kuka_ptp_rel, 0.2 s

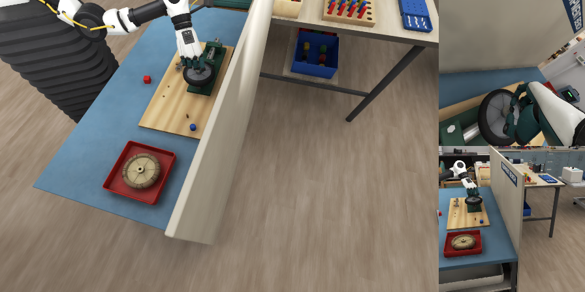R joints 40 13 63 -26 -95 75, 552 -446 112, 0 0 -100, 5 -100 0, 8, tips 18 31 106, 22 62 108, 6 45 62, -10 43 56, -22 42 51. Torso joints 360. Base. Camera 465 -1047 647, 12 44 -89, 96 -29 -2

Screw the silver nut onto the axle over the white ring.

PTP_REL {A1 -7.34, A2 4.59, A3 12.23, A4 12.20, A5 7.91, A6 -20.77}
SET_index({index_x -1.4, index_y 1.1, index_z 0.0})
SET_middle({middle_x 0.0, middle_y -1.2, middle_z 6.0})
SET_ring({ring_x 0.1, ring_y -1.0, ring_z 3.6})
SET_little({little_x 0.3, little_y -1.1, little_z 3.4})
